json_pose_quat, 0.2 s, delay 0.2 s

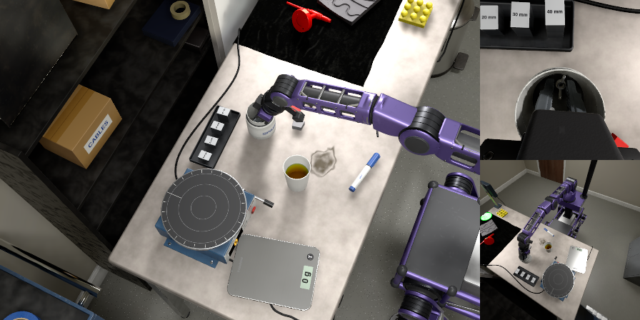R 835 -14 28, 43 0 -90, -2 -100 -1, 17. Camera 370 716 1461, 28 -37 -89, -90 -43 -10
{"arm": {"position": [0.835, -0.014, 0.028], "rotation": [0.000, -0.976, 0.011, -0.218], "gripper": 0.017}}

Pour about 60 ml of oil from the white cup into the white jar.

{"arm": {"position": [0.825, -0.014, 0.052], "rotation": [0.001, -0.976, 0.011, -0.219]}}
